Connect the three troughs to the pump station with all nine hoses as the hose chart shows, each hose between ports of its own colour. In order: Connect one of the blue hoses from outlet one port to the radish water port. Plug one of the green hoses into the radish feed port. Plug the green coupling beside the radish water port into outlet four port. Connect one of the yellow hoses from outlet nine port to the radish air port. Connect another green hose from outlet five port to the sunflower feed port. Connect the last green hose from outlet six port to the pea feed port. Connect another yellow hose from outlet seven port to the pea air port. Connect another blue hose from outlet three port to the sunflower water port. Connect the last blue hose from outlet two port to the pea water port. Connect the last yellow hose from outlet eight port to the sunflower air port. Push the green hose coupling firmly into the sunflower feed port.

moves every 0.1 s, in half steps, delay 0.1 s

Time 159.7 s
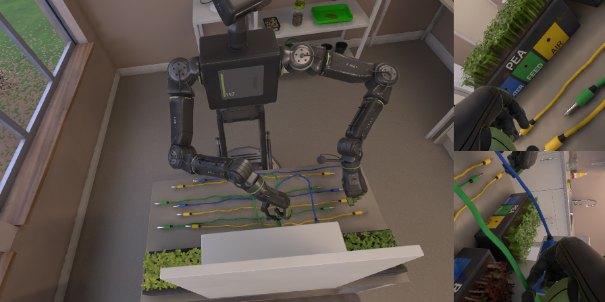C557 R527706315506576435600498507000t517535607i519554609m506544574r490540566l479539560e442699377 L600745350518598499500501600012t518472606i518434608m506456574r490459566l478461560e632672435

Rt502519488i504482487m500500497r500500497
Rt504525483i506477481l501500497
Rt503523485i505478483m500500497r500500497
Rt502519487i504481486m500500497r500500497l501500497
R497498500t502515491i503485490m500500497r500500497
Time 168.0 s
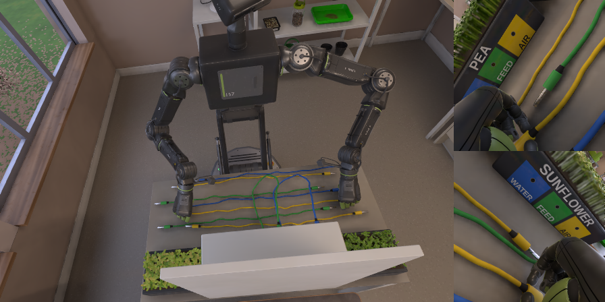C557 R438758341482598498493496400002t518533607i518558608m507543573r490540565l479539558e403720429 L599760349517598494521502598001t518466605i519442606m507456572r490460564l479461558e630676433

R503464503501492507500t502519489i504482488m500500497r500500497l501500497 L497472503499490496500m500500497r500500497
R504464502501488510500m500500497r500500497 L496470501500484494500i503516491m500500497r500500497l500500498
R501478501t502519488m500500497r500500497l500500498 L494474500502482493500t502484491m500500497r500500497l501499498
R500492503501496501500 L494480500502484493500
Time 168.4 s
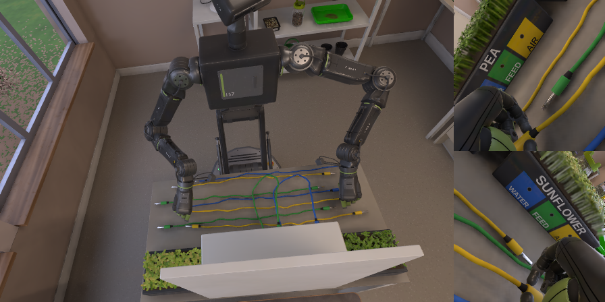C557 R438752341477597497499497400002t518533607i519557608m507543569r490540561l480539555e402718426 L599755349520598495514502599001t517465606i519443607m507456568r490460560l479461555e631675434

Rm500500497r500501497l500501498 L496488501500490497500m500500497r500499498l500499498
L497494503
Rm500500497
Rm500501498r499501499l500501499 Lm500499498r499499499l500499499
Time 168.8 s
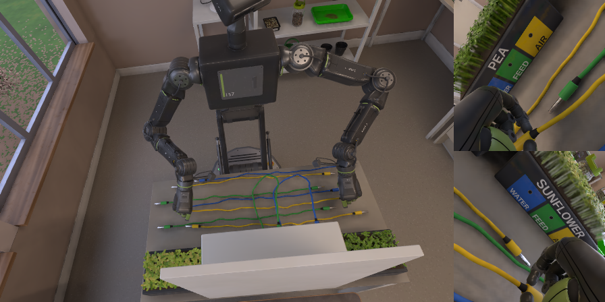C557 R438751341477597497501498400002t518533607i519557608m507543565r491541558l479540552e401718426 L599753349523597497506501600001t517465606i519443608m507456564r490459558l479459552e630676433

hold
hold
R500476514503496503500m500501499r500501499l500501499 L497474514502502496500r500499499
R501452530504492507500 L494448531502508493500
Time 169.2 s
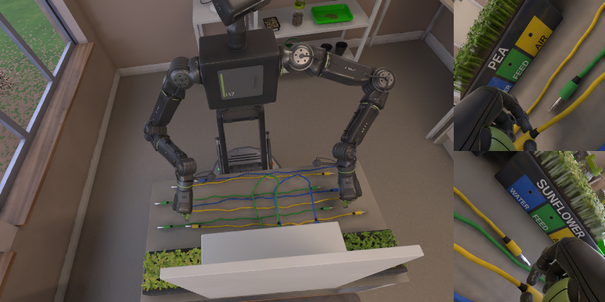C557 R438751342476597498501498400002t518533607i519557608m507544563r490542557l479541551e401718426 L599753350523597498507501600001t517465606i519443608m507455563r490458557l478458551e630676433

R502436551510486510500 L490432554504512490500
R501434568517484512500 L488430572510514488500
R502444581521482513500 L486442585515516486500
R502458586527482513500 L486456590517516486500
